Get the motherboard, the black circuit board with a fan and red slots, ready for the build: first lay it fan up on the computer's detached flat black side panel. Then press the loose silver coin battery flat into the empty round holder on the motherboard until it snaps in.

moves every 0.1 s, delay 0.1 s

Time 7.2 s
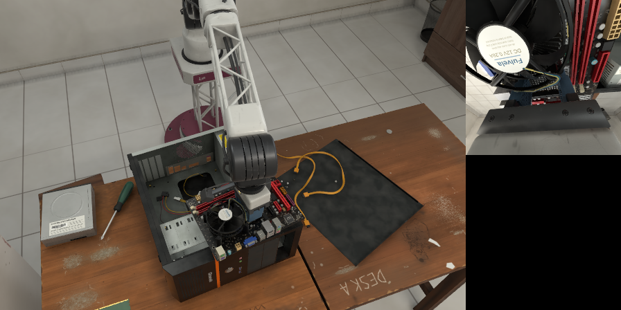C550 R511705374500600500454500589045e486648529

hold
R505497501
R512496504499499501500
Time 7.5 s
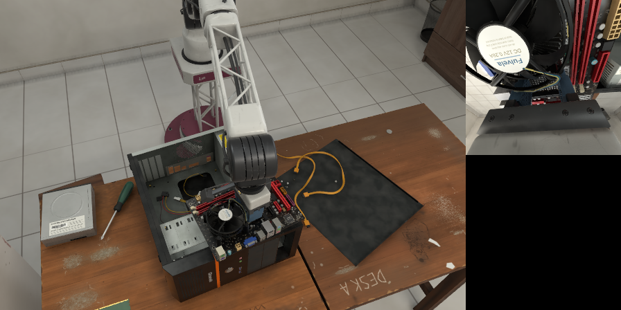C550 R511705374500600500454500589045e486648529

R523495508
R532494511499498501500
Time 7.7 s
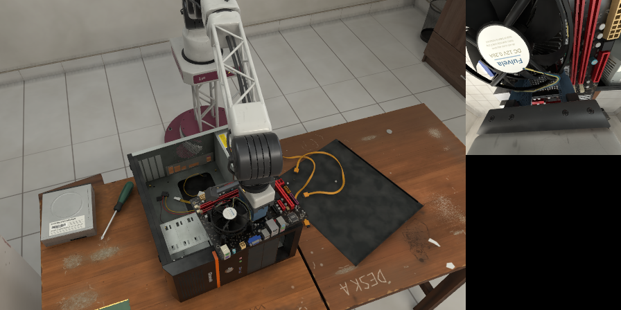C550 R515705376500600500453500588045e487648529

R542493514500497500500
R548494517500497500500
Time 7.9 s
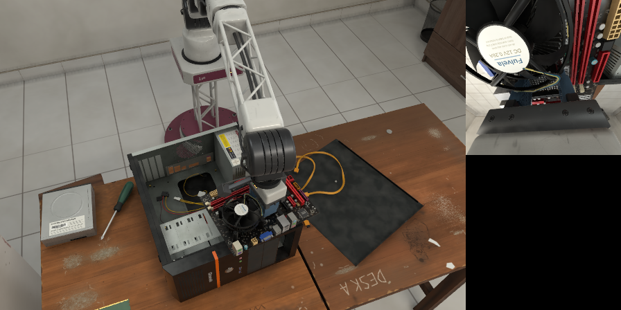C550 R522704378500600500452500588045e490646531

R551497518500497501500
R551498518499497501500
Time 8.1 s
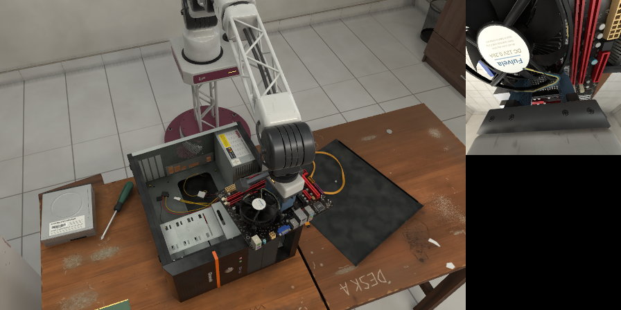C550 R533704382500600500450500587045e495644533

R552498518499497500500
R552498518499497500500
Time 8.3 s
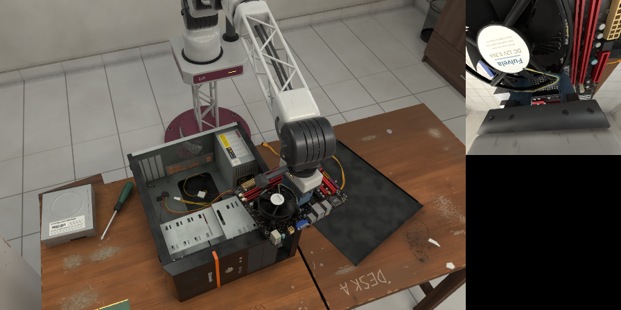C550 R541704385500600500449500586045e500643535

R551499517500497501500
R551499517500496501500
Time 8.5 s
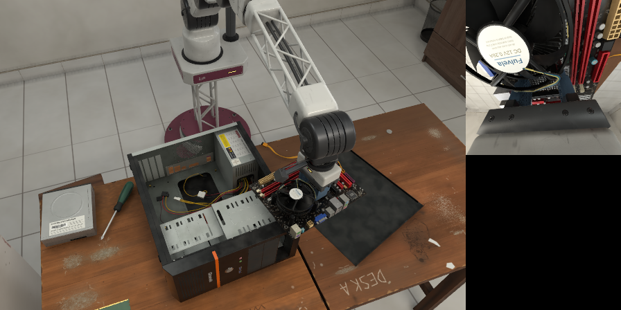C550 R555704389500600500446500584045e505642537

R552499518500496500500
R551499518499497500500
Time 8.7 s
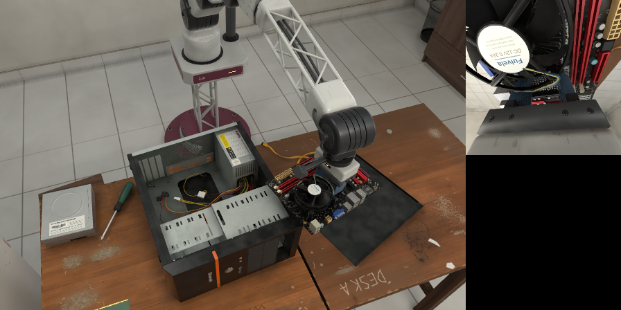C550 R563704392499600500445500583045e510643539

R552500518499497500500
R551501517500497500500
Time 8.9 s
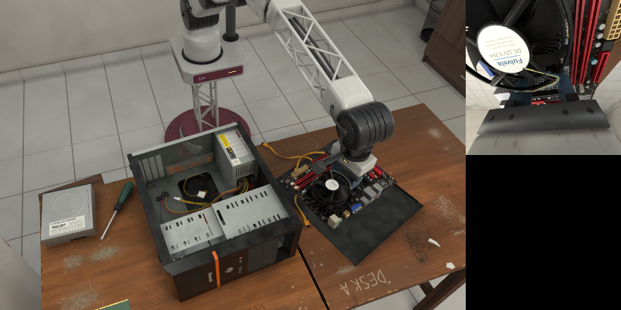C550 R576704397500600500442500582045e515643541

R549508517500497501500
R546516516499497501500
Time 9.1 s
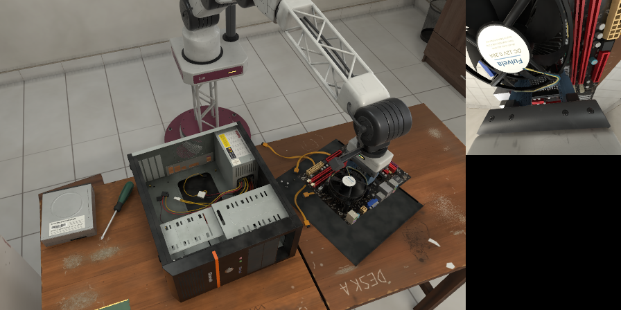C550 R587705400500600500440500580045e520644542

R539529513
R531539510500499500500
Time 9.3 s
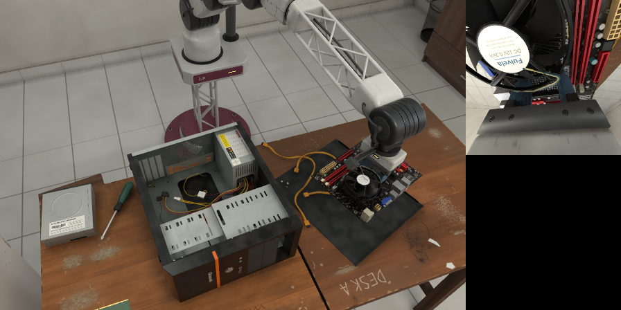C550 R597710404500600500439500579045e526646543

R520548507500499500500
R512550505
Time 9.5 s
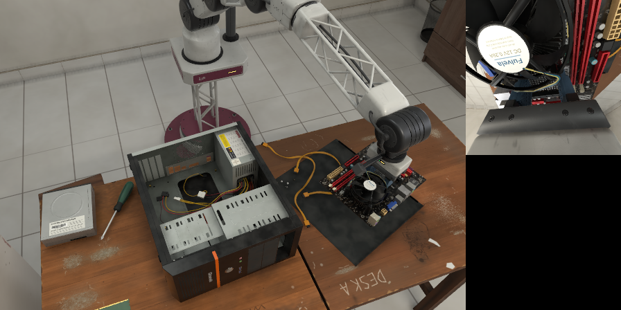C550 R603719405500600500438499579045e529649543

R506550503
R505551502
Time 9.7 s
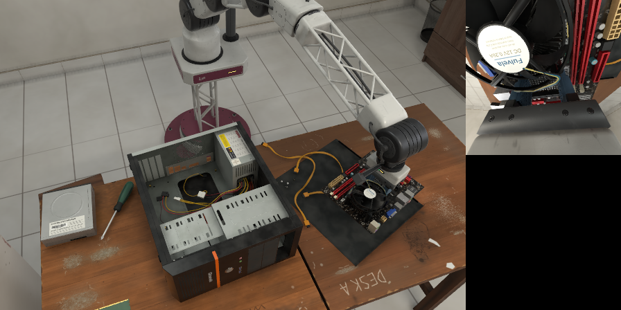C550 R604728406500600500438500578045e531652542

R504546501
R504538501
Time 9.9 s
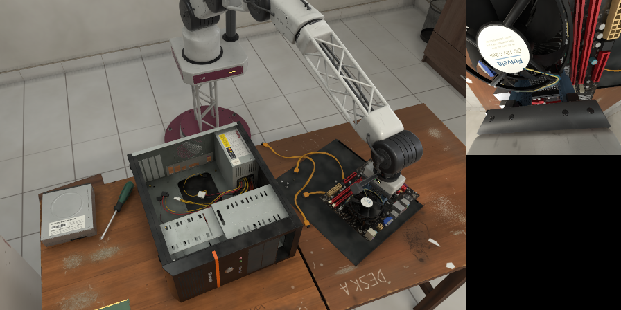C550 R606741407500600500438500578045e533656541

R502526501
R502515501
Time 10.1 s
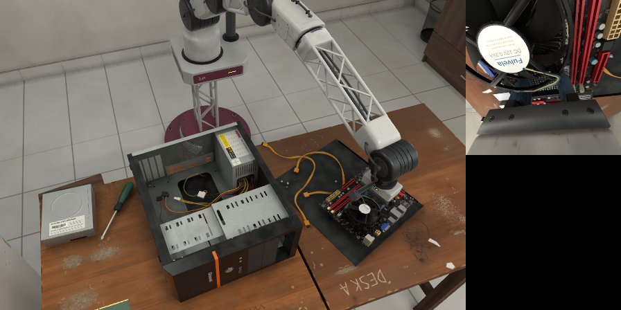C550 R607750407500600500438500578045e534659540

R501504500
hold
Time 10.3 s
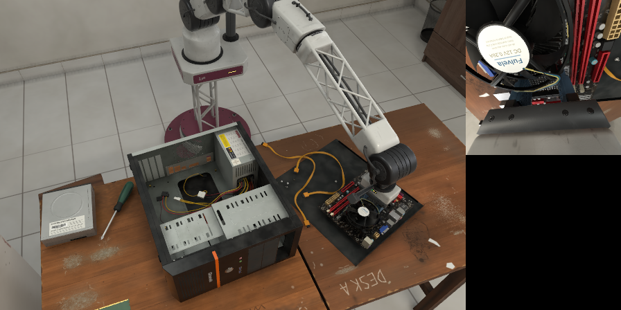C550 R607752407500600500438500578045e534660539

hold
hold
hold
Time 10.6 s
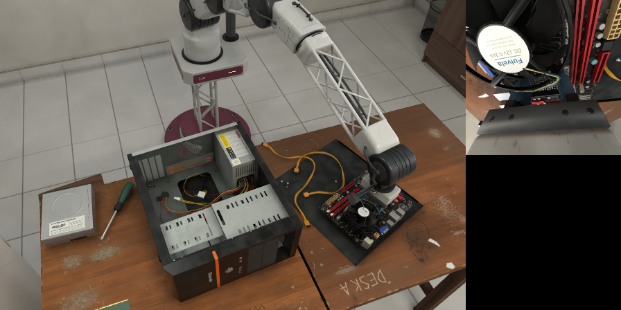C550 R607752407500600500438500578045e534660539

R499502500
R499507500
R499510501
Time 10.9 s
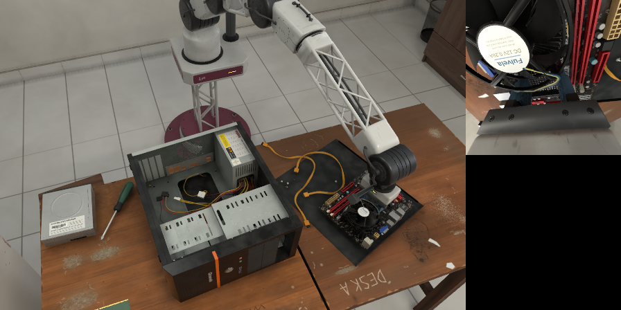C550 R607753407500600500438500578045e534661539

R500509501
R500508500
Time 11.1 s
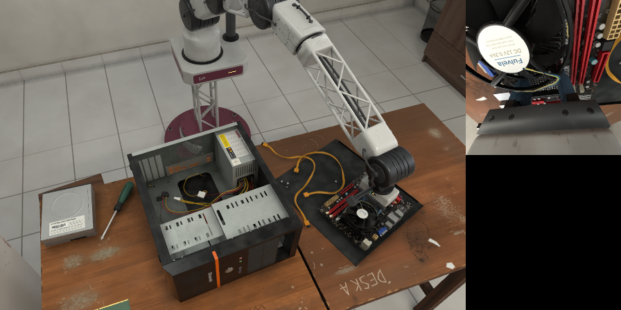C550 R607755407500600500438500578045e534661539

R500508500500500500514
R500505500500500500513
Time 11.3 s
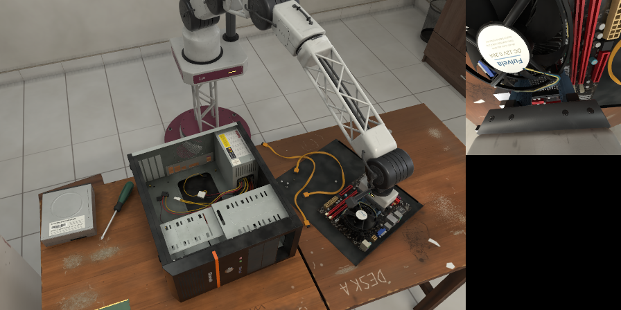C550 R607757407500600500438500578045e535662539

hold
hold
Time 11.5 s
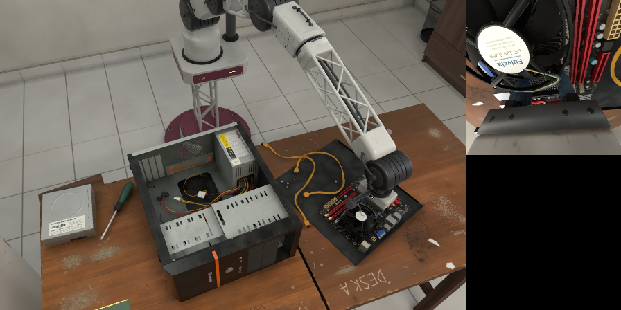C550 R607759407500600500438500578045e535663538

hold
hold
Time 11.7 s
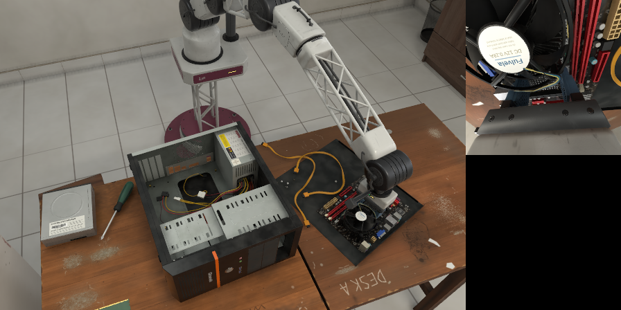C550 R607758407500600500438500578058e535663538

hold
hold
R500495500
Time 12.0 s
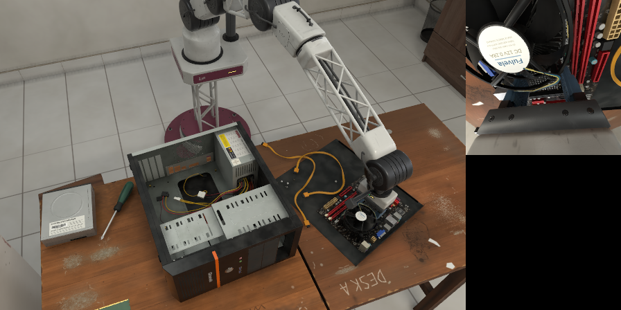C550 R607759407500600500438500578058e535663538

R500488500
R500477500
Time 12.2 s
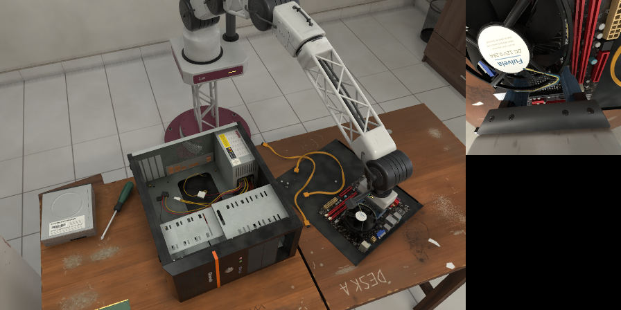C550 R607758407500600500438500578058e535662539

R500468501
R503459507499500501500
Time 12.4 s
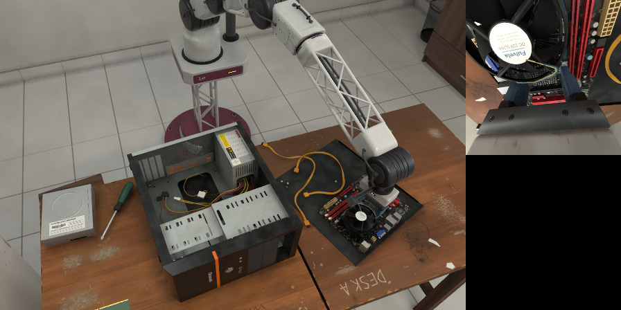C550 R607754407500600500438500578058e534661539

R508459517497500503496
R514473530495500506500
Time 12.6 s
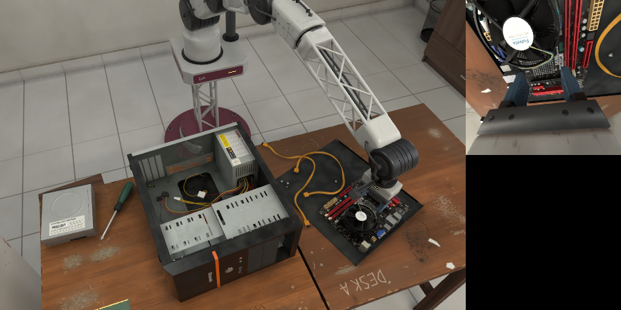C550 R607745409500600500438500578058e534657541

R518488541494500508493
R520499546493500509500
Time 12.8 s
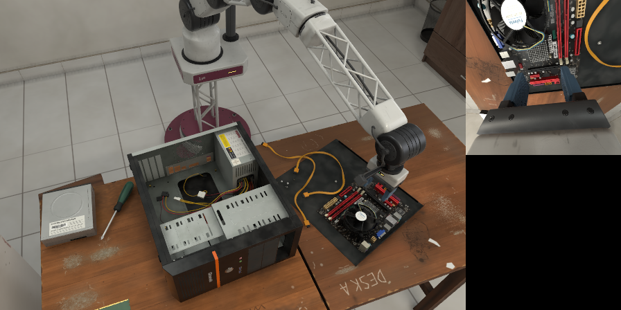C550 R609740412497600497438500578058e535650547

R521501547493500509497
R521502547493500510500
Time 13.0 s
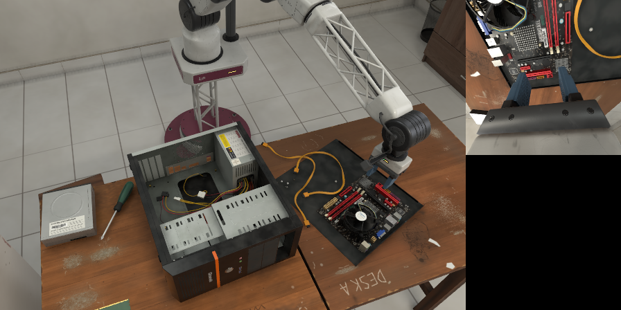C550 R614738424490599491438501578051e538644554

R520503547493500510497
R521502547493500509500
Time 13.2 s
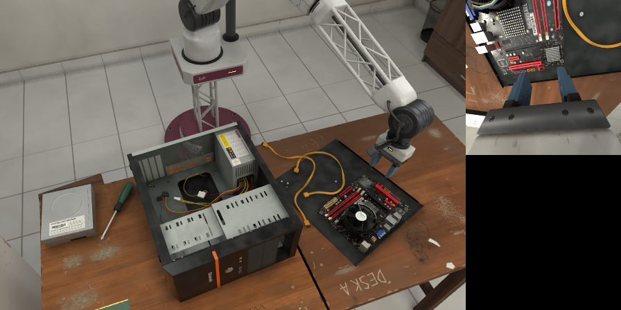C550 R617739431485598487438500578048e541639561

R521502547494500509496
R521501547493500509500
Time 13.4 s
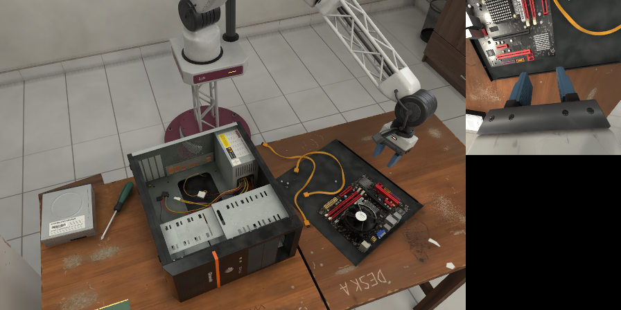C550 R621739441478596482438500578045e544635568

R520502547493500509497
R521502547493500509500
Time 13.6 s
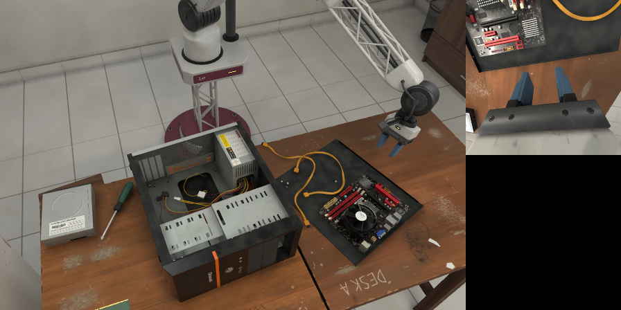C550 R626740451472593478438500578041e547632574

R521502547493500509497
R521502547493500509500e518491525
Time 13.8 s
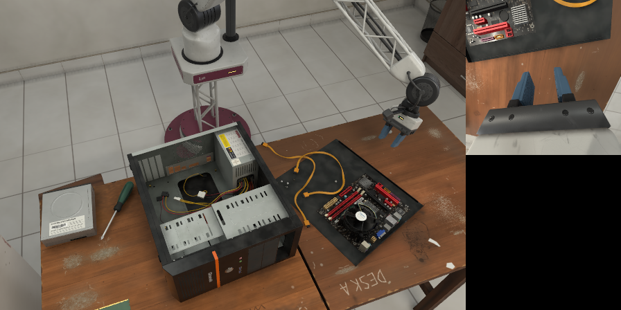C550 R631740464464589471438500578038e550630580

R521503546494500509497
R520509545494500508500
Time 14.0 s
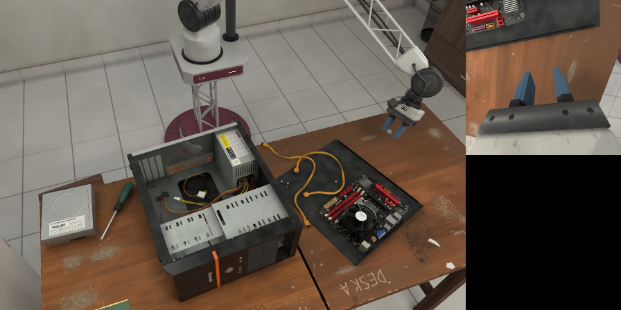C550 R636741474459585466438501578035e553629585

R518516542495500507500
R515524534497500505500
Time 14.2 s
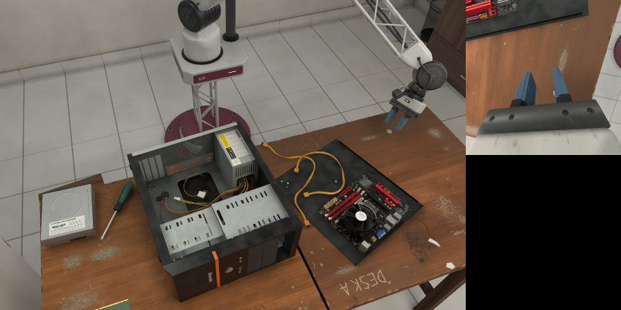C550 R640742483454581463438501578032e557628590

R511526524498500503500
R506523514
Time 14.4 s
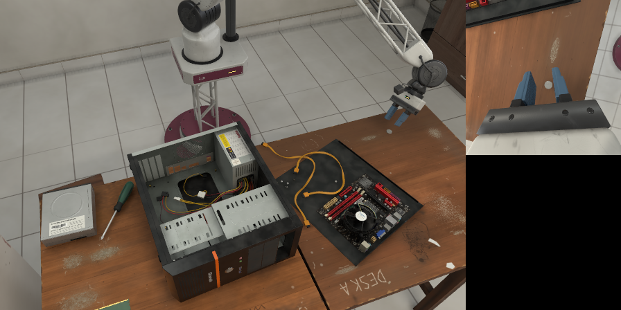C550 R643746491451578461437500578032e561629593

R503515507
R501507502
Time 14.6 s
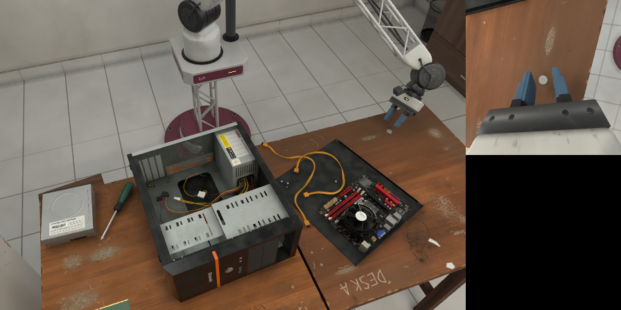C550 R645751494450577460438500578032e563631594

hold
hold
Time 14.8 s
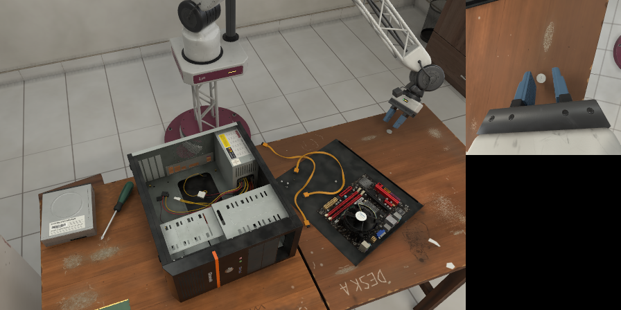C550 R645754495450577460438500578032e564632594

R500499500
hold
R500500500
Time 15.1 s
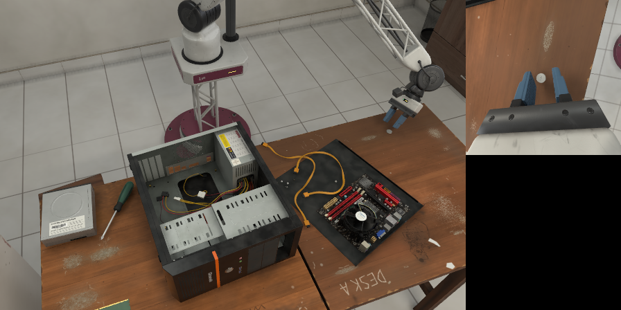C550 R645753495450577460438500578032e564632594

hold
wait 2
R498500496
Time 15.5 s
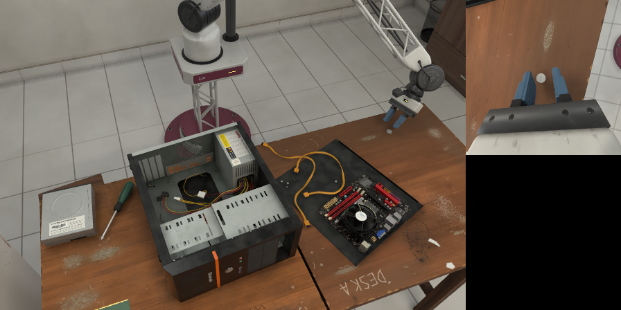C550 R645754495450577460438500578032e564632594

R497501493
R496501491
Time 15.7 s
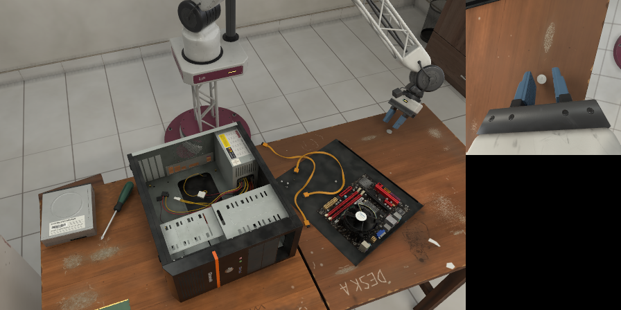C550 R645754494450577460438500578032e564632594

R496501491
hold
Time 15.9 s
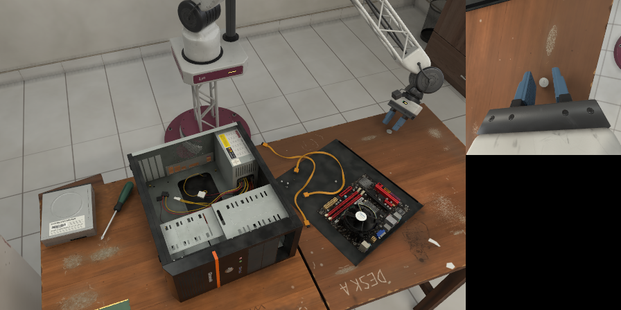C550 R644754492450577460438500578032e563633593

hold
hold
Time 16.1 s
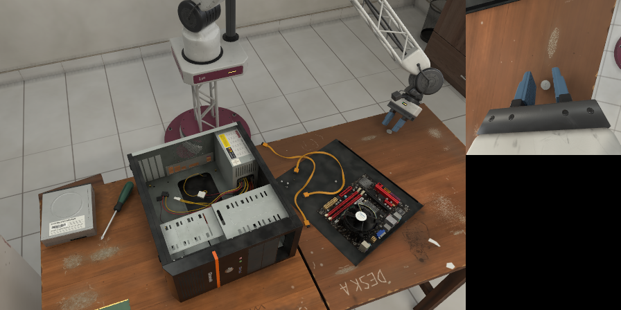C550 R643754491450577460438500578032e563633592

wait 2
R500503500
R500506500
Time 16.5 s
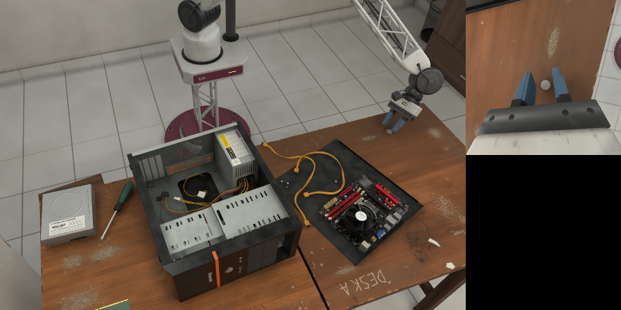C550 R643754491450577460438500578032e563633592

R500508500
R500508500
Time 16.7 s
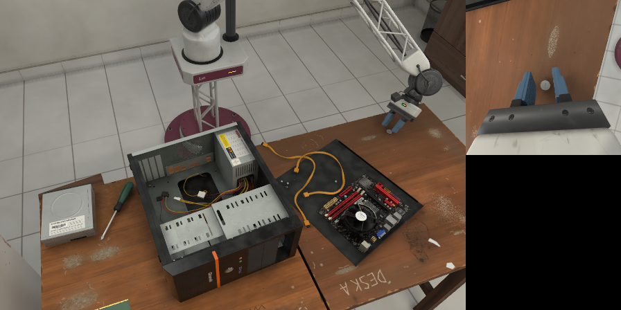C550 R643756491450577460438500578032e563633592

R500507500
R500506500
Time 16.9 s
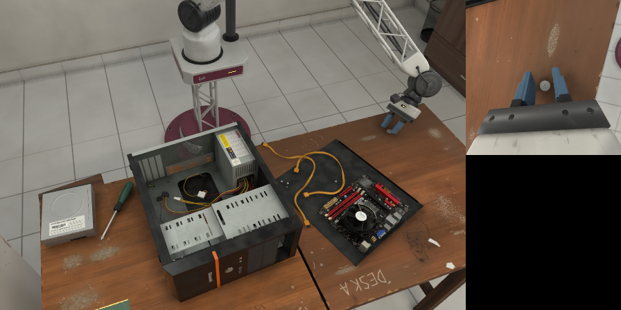C550 R643757491450577460438500578032e564634591

hold
hold
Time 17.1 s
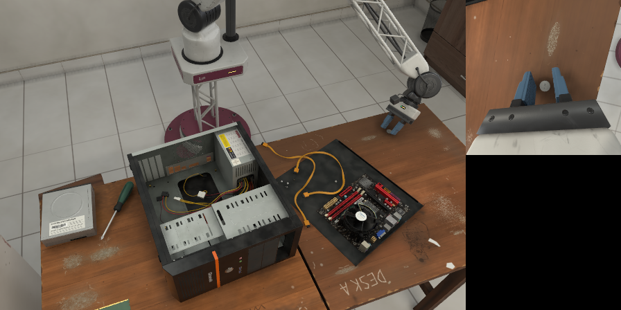C550 R643758491450577460438500578032e564635591

R500500500500500500468
hold
hold
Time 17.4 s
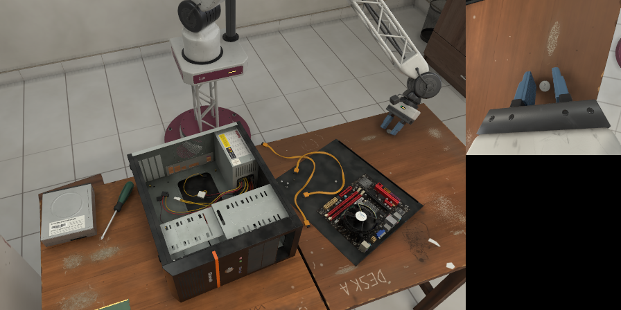C550 R643758491450577460438500578032e564635591

hold
hold
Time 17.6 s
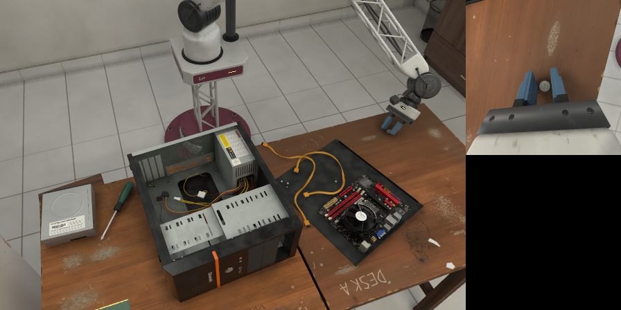C550 R643758491450577460438500578019e564635591

hold
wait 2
R500498500
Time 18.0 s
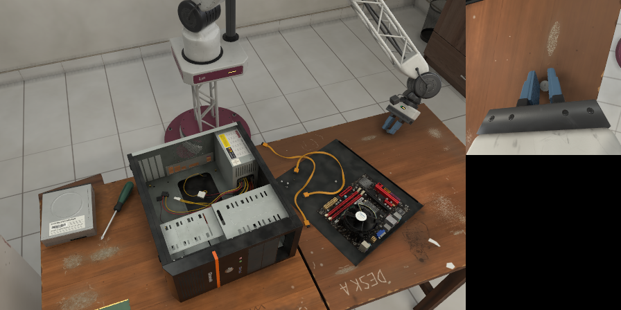C550 R643758491450577460438500578018e564635591

R500494500
R500489500
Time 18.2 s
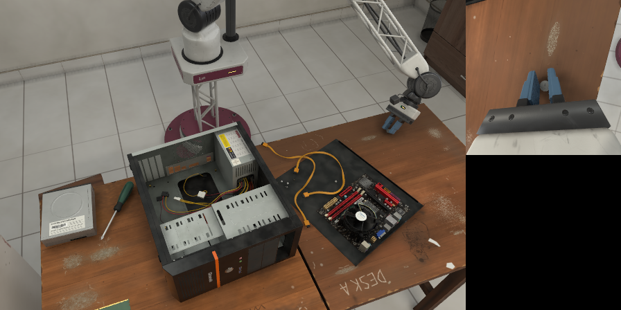C550 R643758491450577460438500578018e564635591

R500486500
R500488500
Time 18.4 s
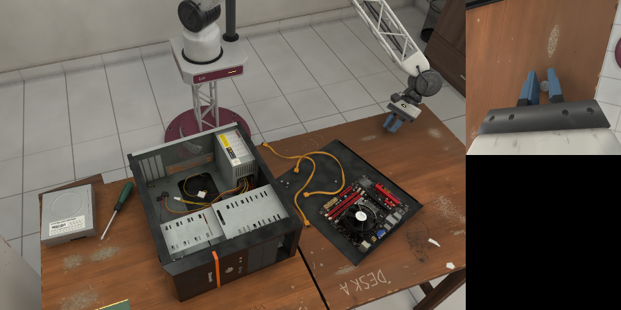C550 R643756491450577460438500578018e564634592

R500491500
hold
